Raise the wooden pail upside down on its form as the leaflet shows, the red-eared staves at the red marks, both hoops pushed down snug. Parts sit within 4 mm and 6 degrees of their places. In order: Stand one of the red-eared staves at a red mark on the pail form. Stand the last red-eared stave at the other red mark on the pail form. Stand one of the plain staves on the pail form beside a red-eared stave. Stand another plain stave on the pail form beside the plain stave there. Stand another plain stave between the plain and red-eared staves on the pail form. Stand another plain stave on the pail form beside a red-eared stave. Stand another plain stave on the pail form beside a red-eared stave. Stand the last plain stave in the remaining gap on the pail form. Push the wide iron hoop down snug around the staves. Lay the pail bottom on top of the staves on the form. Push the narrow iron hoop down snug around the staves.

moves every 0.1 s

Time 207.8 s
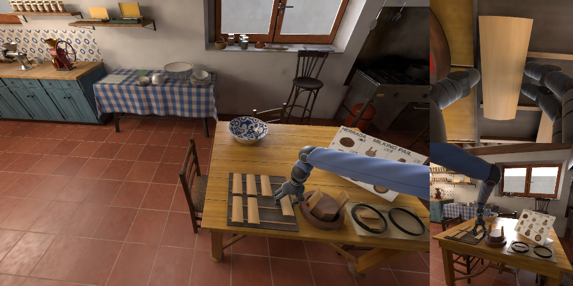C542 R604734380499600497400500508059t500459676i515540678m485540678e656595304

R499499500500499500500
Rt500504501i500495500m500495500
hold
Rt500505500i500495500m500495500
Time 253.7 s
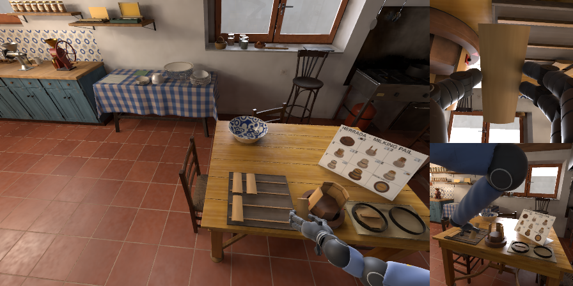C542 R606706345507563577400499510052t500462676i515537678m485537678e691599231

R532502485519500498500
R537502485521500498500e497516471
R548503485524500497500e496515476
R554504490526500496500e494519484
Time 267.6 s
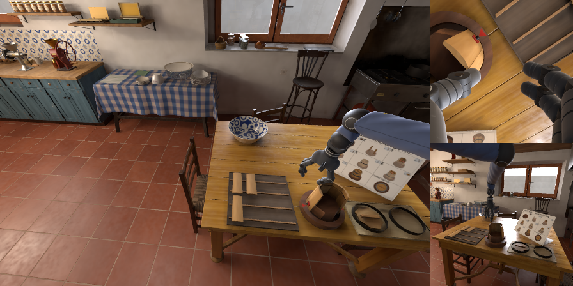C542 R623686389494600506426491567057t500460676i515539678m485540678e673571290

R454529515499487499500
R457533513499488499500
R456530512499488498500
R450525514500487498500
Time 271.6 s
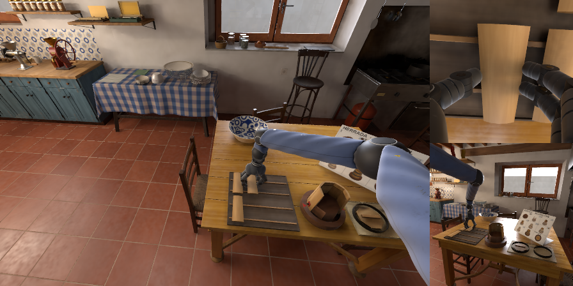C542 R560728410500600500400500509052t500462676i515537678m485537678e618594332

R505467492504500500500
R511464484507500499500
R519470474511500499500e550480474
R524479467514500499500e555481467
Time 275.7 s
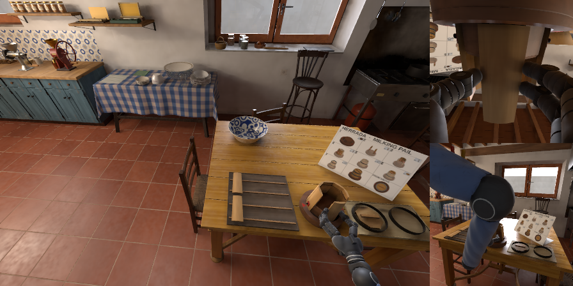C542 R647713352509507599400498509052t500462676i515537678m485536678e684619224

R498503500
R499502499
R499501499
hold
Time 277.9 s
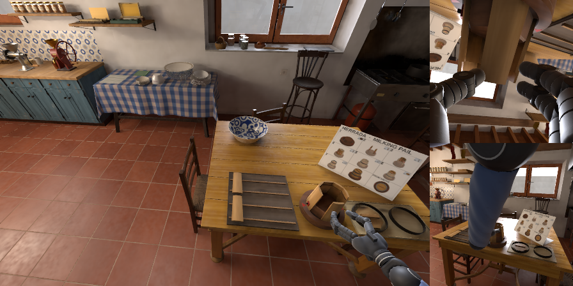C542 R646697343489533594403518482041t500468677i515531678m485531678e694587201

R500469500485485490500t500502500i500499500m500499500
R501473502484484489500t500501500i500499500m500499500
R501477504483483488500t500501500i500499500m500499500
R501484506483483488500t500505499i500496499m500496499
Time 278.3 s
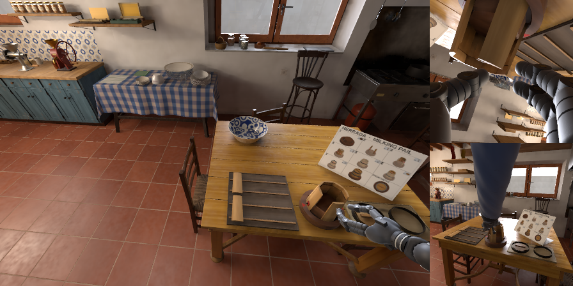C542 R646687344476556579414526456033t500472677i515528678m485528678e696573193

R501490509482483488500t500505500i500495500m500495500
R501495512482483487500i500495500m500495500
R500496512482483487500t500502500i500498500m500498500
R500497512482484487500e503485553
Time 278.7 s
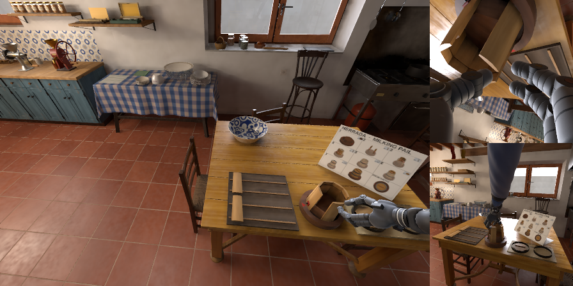C542 R646686347471578556434526430023t500477676i515522678m485522678e697568205

R500497512482484487500i500499500m500499500
R500496513482484487500
R499497513483484487500
R498498512483483487500
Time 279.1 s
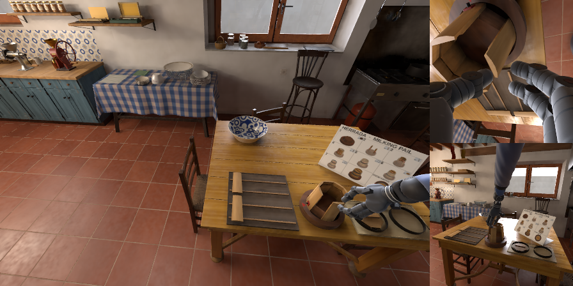C542 R647686351477593529458517411022t500477676i515522678m485522678e696561231

R498498512482484486500
R498498512483485487500
R497498511484485488500
R498498508487488489500
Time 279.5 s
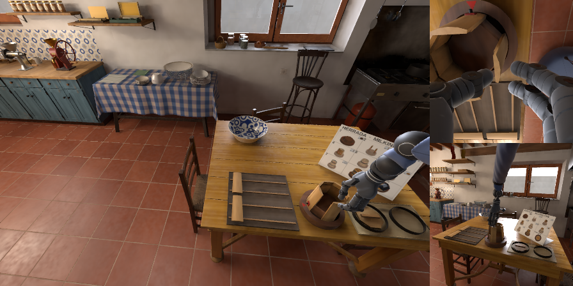C542 R648686354490600501482500402022t500477676i515522678m485522678e689555260

R498497507490491491500
R498498503494495495500
R498498501497498498500
hold
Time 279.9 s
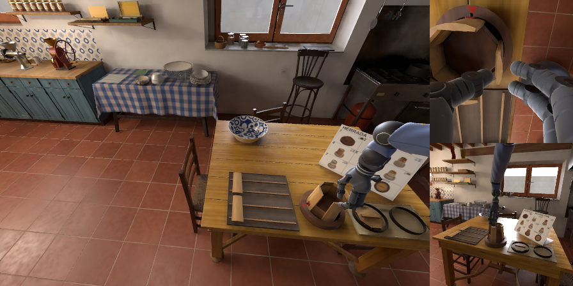C542 R648686356498600491491491401022t500477676i515522678m485522678e684552272

R499498500500500499500
hold
R498499500
R498507500
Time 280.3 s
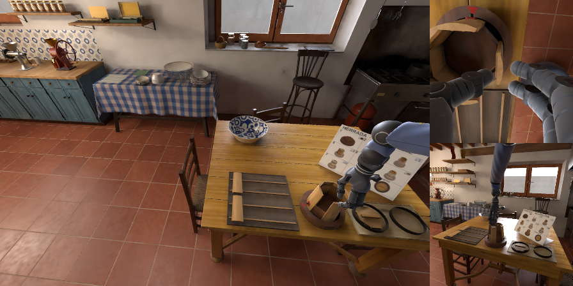C542 R648686356499600491490491401022t500477676i515522678m485522678e683552273

R498517501t500501500i500499500m500499500e496510508
R499520501499500500500t500504500i500496500m500495500e496510510
R499516500
R499509499t500504500i500496500m500495500
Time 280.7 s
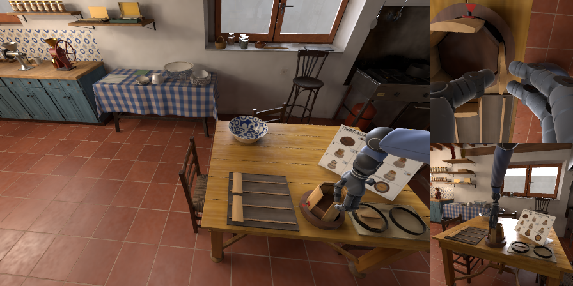C542 R648695357499599490491490401016t500480676i515519678m485518678e682556276

Rt500504500i500496500m500495500
Rt500504500i500496500m500495500
R498498499t500504500i500496500m500501500
Rt500504500i500495500
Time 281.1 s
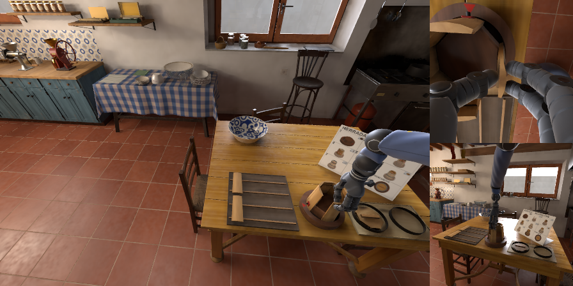C542 R648695356499600490491490401008t500485676i515515678m485515678e682557276

Rt500504500i500499500
Rt500501500
Rt500504498i500495498m500495498
Rt500510495i500488495m500489496
R495491496500504499500t500517492i500483493m500484494
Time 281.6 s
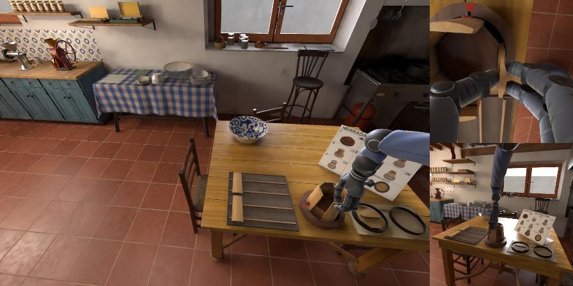C542 R648696356499600490490490401004t500488676i515514678m485515677e682557276

R491481491501510499500t500516492m500487495
R486481491501517500500t500511495i500489496m500492497
R483490493501523500500m500492497
R482497499500525500500t500513494i500488495m500490496
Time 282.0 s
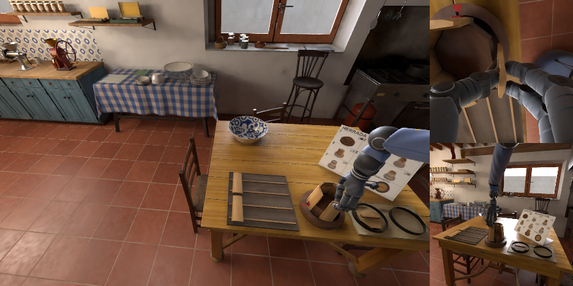C542 R643690354498600492466492406003t500488676i515513678m485514677e684556271

R482499505500526500500t500515493i500486494m500488496
R484499509500525500500t500516492i500485493m500487495
R486499510500523501500e497505507
R490499509500520501500i500485494m500488495
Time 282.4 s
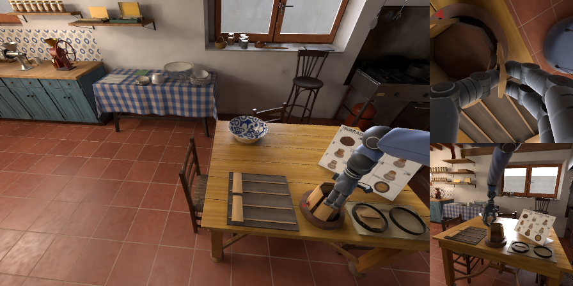C542 R636690357495600494433492426002t500488675i515513678m485513677e683560273

R495499509500515500500
R498500505500508500500
hold
hold
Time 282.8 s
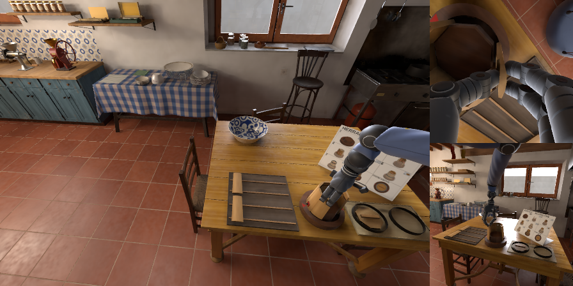C542 R635691360493600494423491436002t500488675i515513678m485513677e683561275

hold
R501499501500501501500
R504500502500501503500
R504501502
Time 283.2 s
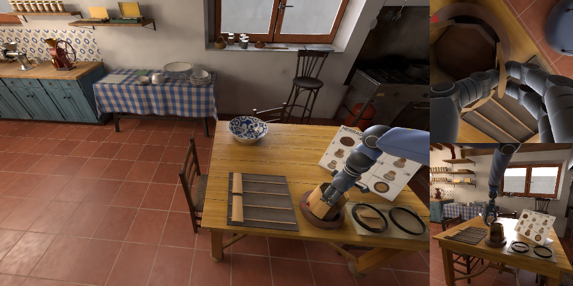C542 R637691360491599494423489437002t500488675i515513678m485513677e683562274

R502502501
R500505501
R499506500
R499505500
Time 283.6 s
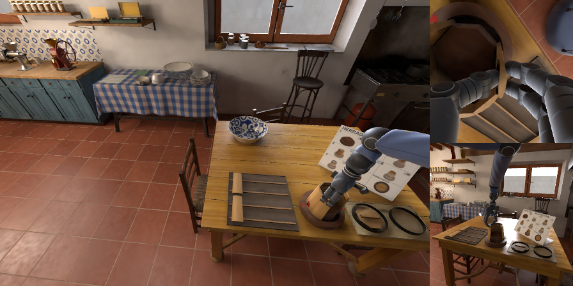C542 R637694361491599494423489437002t500488675i515513678m485513677e683563274

R499504500
R499502500
R500501500
hold
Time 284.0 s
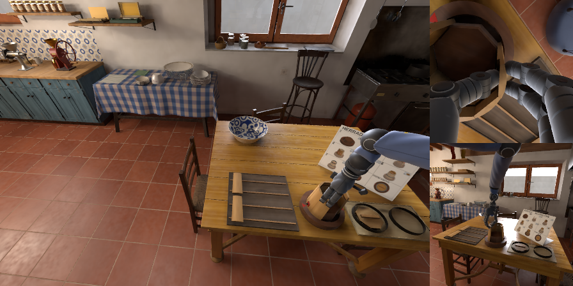C542 R638696361491599494423489437002t500488675i515513678m485513677e682564275

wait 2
R498498499500500500500t500508497i500492497m500494498
Rt500501500i500499500m500499500
Rt500498500i500501500m500501500
Rt500497500i500503500m500503500
R499499499t500497499i500504499m500504499
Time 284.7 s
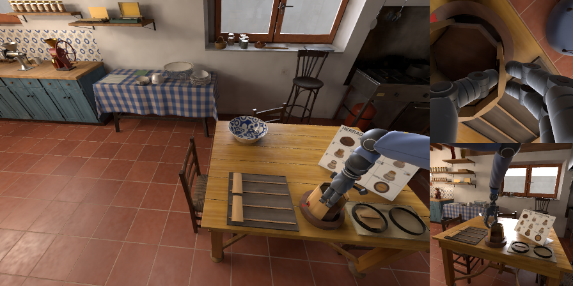C542 R637696361490599494423489437008t500485676i515515678m485516678e682564275

Rt500497500
Rt500497500i500503500m500502500
Rt500497501
R497488500t500490501i500509501m500508501
R494470500500501500500t500482501i500517501m500516501
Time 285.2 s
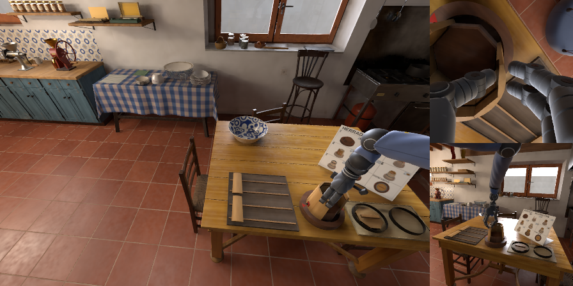C542 R637694361490599494423489437017t500480676i515520678m485520678e682564274

R481467503501504500500t500480500i500519500m500519500e500486502
R460481509501508499500m500514500e493495515
R446498512501511499500e486508525
R443511513501512500500e484517528
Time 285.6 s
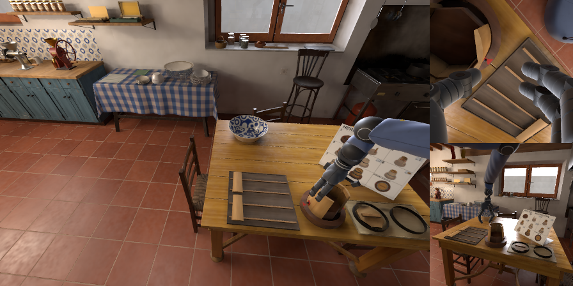C542 R622685365491600497417491446055t500460677i515538678m485538678e680560280

R445521513502512500500e482520529
R447529510502511499500e481527527
R448525510502511499500e478525529
R446523511503512499500e476524529
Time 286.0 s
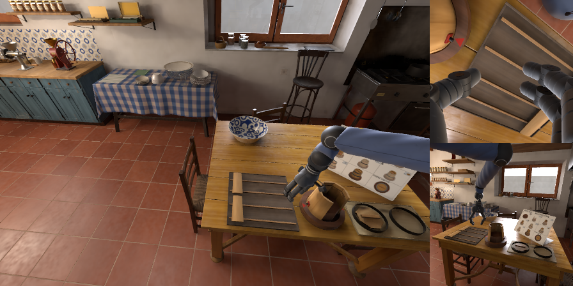C542 R600697370492600501408493461056t500460676i515538678m485538678e671570293

R444522511503512499500e473526530
R444518511502512499500e470523531
R444517512502512499500e468521531
R444518512502512499500e465524530
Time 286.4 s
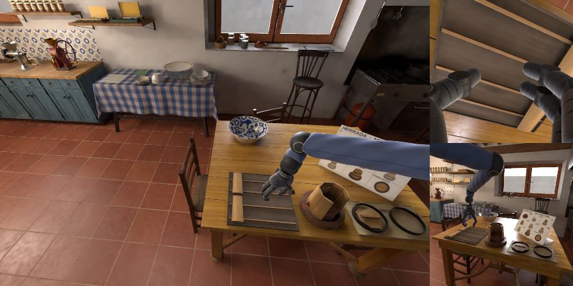C542 R575706376495600505402496479056t500460676i515539678m485538678e657580308

R444518512502512499500e462523530
R443517511502512499500e458522530
R445517511502511498500e457522528
R448516510502510498500e457521525
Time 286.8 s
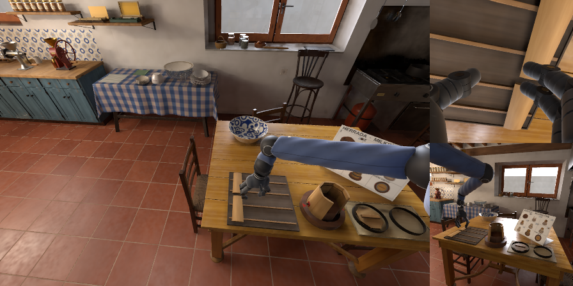C542 R551715381498600508400498498056t500460676i515539678m485538678e638589322

R456514509502509499500e462518520
R467511507502507499500
R479506504501505499500
R491501501
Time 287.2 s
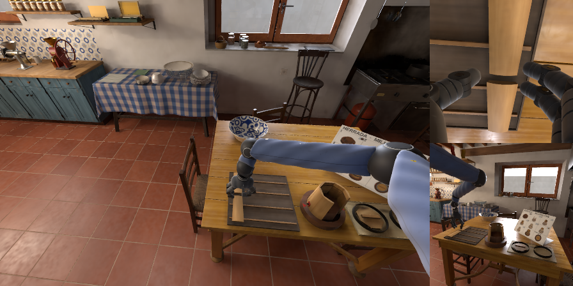C542 R537720385501600510400500509056t500460676i515539678m485538678e625595329

R498499499501500500500
R500499499
hold
R498504500
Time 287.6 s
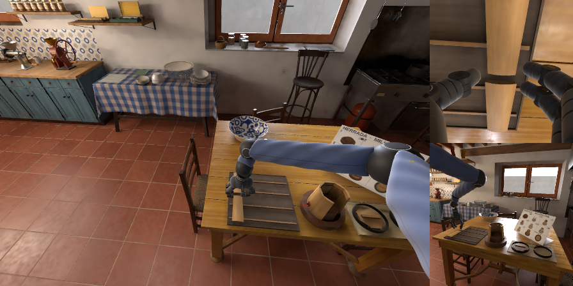C542 R537720385501599511400500509056t500460676i515539678m485538678e624595329

R499512500
R499516500
R500516500
R500513500
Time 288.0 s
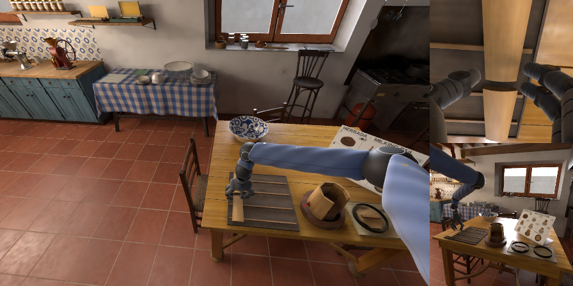C542 R537726385501599510400500509056t500460676i515539678m485538678e623599328

R499511499
R499508499
R499506499
R499503500
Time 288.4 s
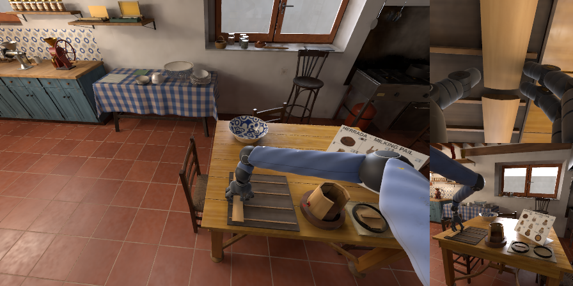C542 R537731385501599510400500509056t500460676i515539678m485538678e622602328

R499501500
hold
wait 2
Rt500505500i500495500m500495500
hold
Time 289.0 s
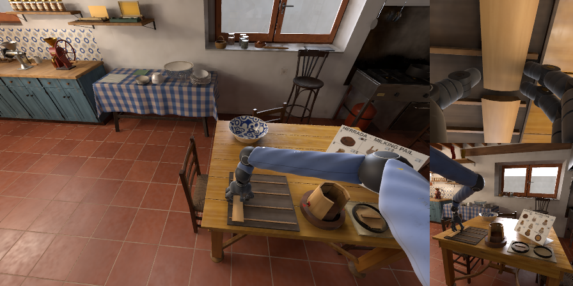C542 R537732385501599510400500509055t500461676i515538678m485538678e622603328

Rt500505500i500495500m500495500
Rt500501500i500499500m500500501
Rt500505499i500496499m500497499
Rt500511497i500492498m500492498
Rt500515496i500489497m500489497
hold
Ri500489498m500489498
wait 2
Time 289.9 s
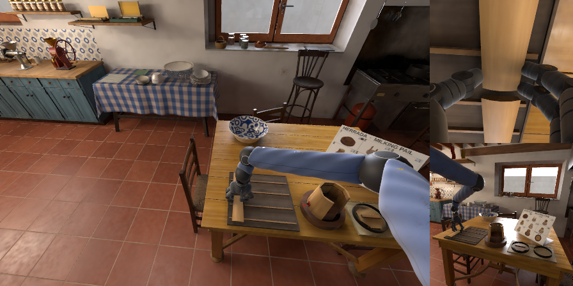C542 R537732385501599511400500509047t500464676i515535678m485534678e622603328

R499487499
R500475498e508484501
R509466494503498501500e522480494
R519464488507497502500e538478484
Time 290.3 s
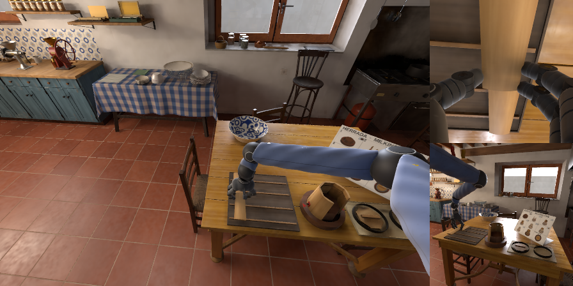C542 R540721383500599514400499507047t500464676i515535678m485534678e628597326

R528470482510496503500e550475475
R534478478511495504500e557481464
R535482477512495504500e559491454
R534484478512495504500e557496448
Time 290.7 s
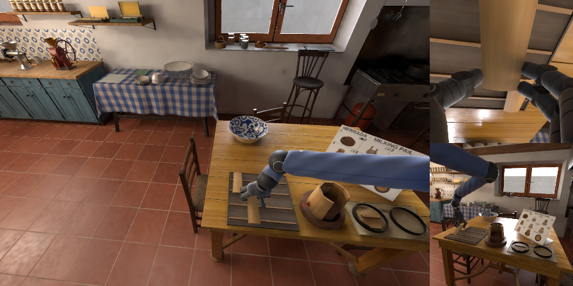C542 R554711375493595532400493499047t500464676i515535678m485534678e651588312

R533485479512495504500e555497443
R533485480512495504500e553499437
R533485479512495504500e550500432
R533485479512495504500e546501428
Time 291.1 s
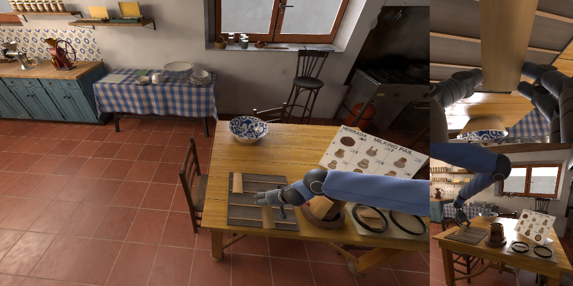C542 R569704366485587547401488490047t500464676i515535678m485534678e673587286

R532485480512495505500e541501425
R532485480512495505500e536501422
R533485480513495504500e531499422
R534486479513495504500
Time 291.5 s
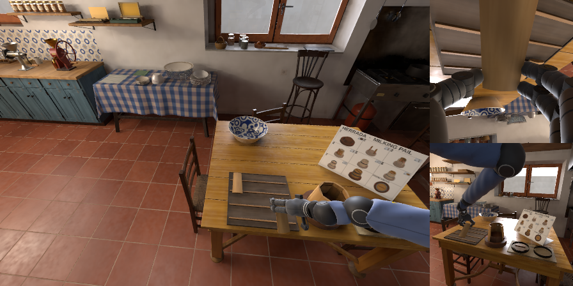C542 R583698358476576560403485481047t500464676i515535678m485534678e688586255

R536485478514495505500
R539486477515494505500
R543489474517493505500e511494421
R547492472518493506500e507491425
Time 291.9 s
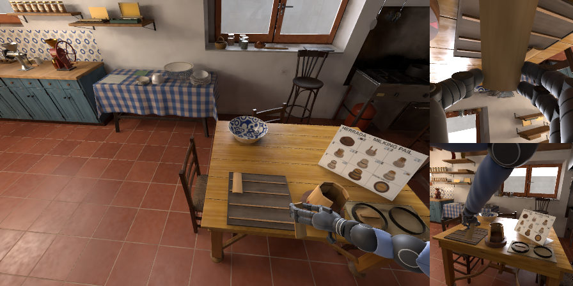C542 R601692348466560573406484469047t500464676i515535678m485534678e695584222

R550496471519493507500e502494434
R552500470519492506500e499495447
R553502471520492506500e498498463
R555503475520493506500e497504478
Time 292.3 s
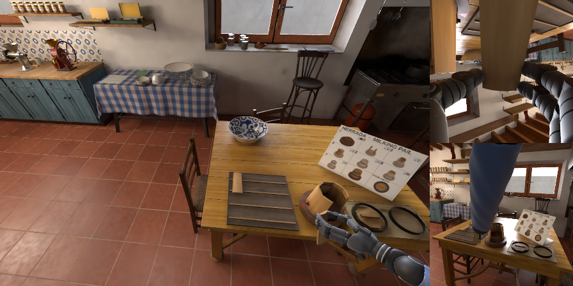C542 R624691337453534581412487454047t500464676i515535678m485534678e695581198

R556503483519493506500e497512493
R558503493518493506500e498517508
R557504505517493506500
R554504516516494505500
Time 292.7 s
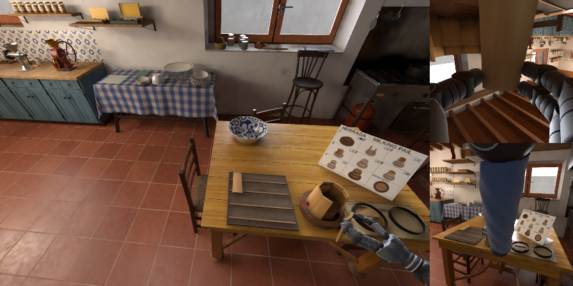C542 R649692336442508581418493443047t500464676i515535678m485534678e694588200

R548506526514495504500
R540506532513495504500
R525507534510496504500
R510507532507498503500
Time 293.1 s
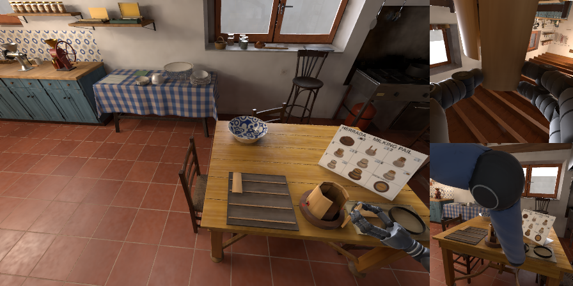C542 R665694349436492576423499436047t500464676i515534678m485534678e688608215

R497505525
R490503516
R491502507501501500500
R496500502
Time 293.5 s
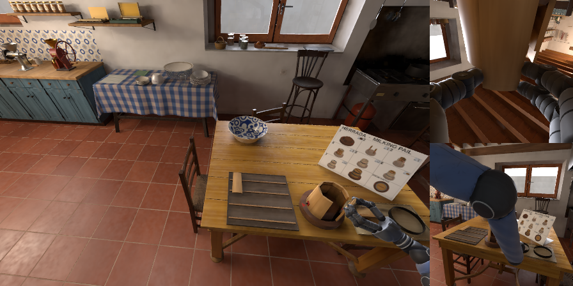C542 R663696355436489576423500436047t500464676i515534678m485534678e685615221

R498499500500501500500
hold
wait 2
R498498500
hold
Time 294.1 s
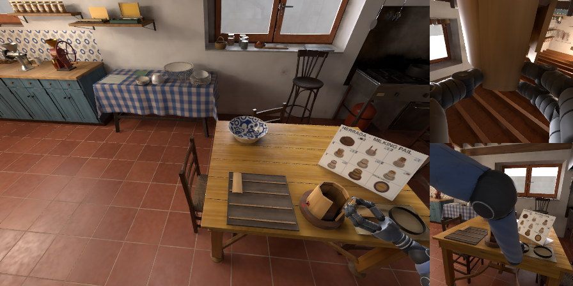C542 R663696355437489577423500436047t500464676i515534678m485534678e685616221

R498497499
hold
hold
hold
R497498501
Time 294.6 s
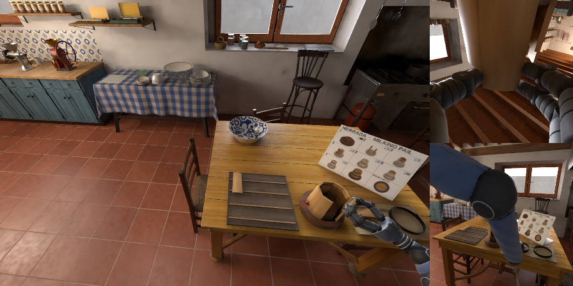C542 R663696355437489577423500436047t500464676i515534678m485534678e685615221

R496498503e497505507
R496499503501501500500
R496500502502501501500
R497501501502500502500
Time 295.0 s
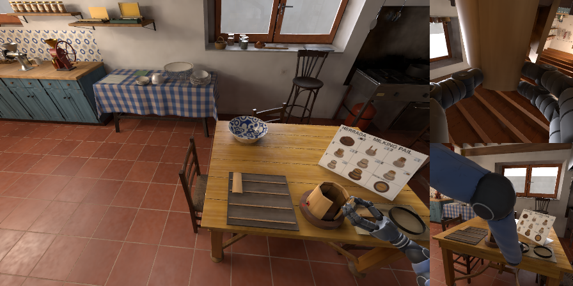C542 R662696356437487577422500437047t500464676i515534678m485534678e684617223

R498503500
R499503499
R499503499
R498502499
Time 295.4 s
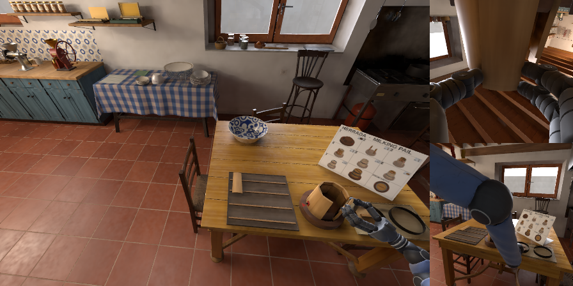C542 R662699356437487577423500437047t500464676i515534678m485534678e682621224

R497501500
R498500500
hold
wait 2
Rt500507499i500495499m500495499
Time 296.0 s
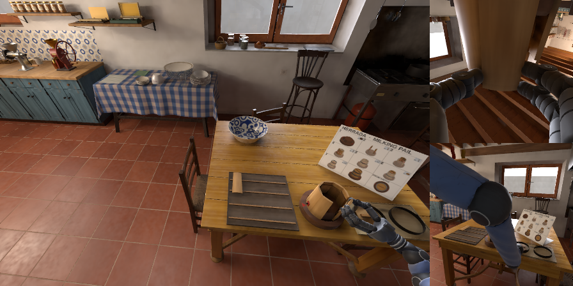C542 R662699356437487577423500437047t500464676i515534678m485534678e682622224

Rt500501500i500499500m500499500
Rt500499500i500502500m500501500
Rt500498500i500503500m500503500
Rt500497500i500504500m500504500
hold
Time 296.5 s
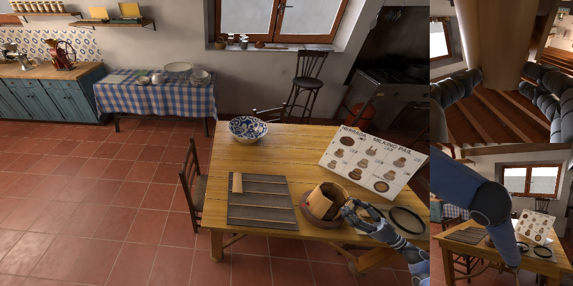C542 R662699356437487577423500437053t500462677i515537678m485537678e682622224

Rm500503500
Rt500499500
Rm500501500
Rt500499500
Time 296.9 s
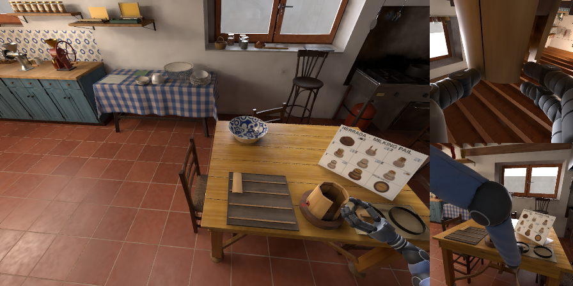C542 R662699356437487577423500437057t500460677i515539678m485539678e682622224

hold
hold
R504495484499500499500t500501500i500499500m500499500
R507491468498501499500
R490489462495502498500
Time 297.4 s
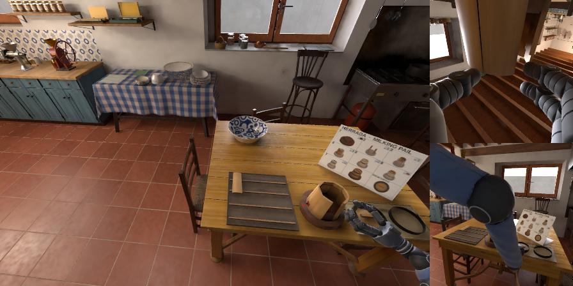C542 R664698349438488578422499438056t500460677i515539678m485539678e685617218

R467490465492503498500
R454492468490503497500e516455471
R447494473489503496500e513457475
R443495483487504496500e509465480
